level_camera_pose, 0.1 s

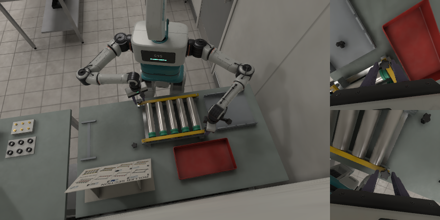R -182 1162 631, 0 100 0, -91 0 -42, 47. L 255 1163 426, 0 100 0, -19 0 -98, 47. Base. Camera 2127, -1 90 43, 100 1 0
R454790408500600500409500458047 L564791356500600500481500402047 B500500500

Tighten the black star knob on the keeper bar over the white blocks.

R454790408500600500441500419007 L564791356500600500531500405007
